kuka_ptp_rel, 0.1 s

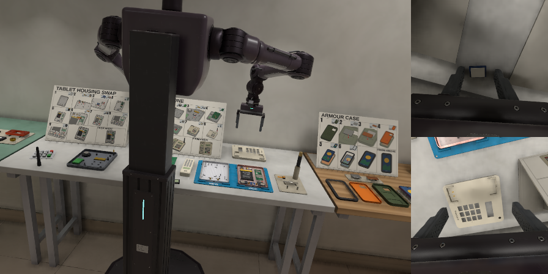R joints 69 64 -85 99 -77 -12 124, 441 -324 953, 0 0 -100, 0 100 0, 110. L joints 71 36 -117 66 -48 0 143, 509 277 798, 2 -1 -100, -33 94 -2, 50. Torso joints 858. Base. Camera -1003 -325 1400, 93 14 -34, 18 -98 9

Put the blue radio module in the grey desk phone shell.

L: PTP_REL {A1 -0.17, A2 -0.13, A3 0.00, A4 -0.23, A5 0.12, A6 0.02, A7 -0.05}
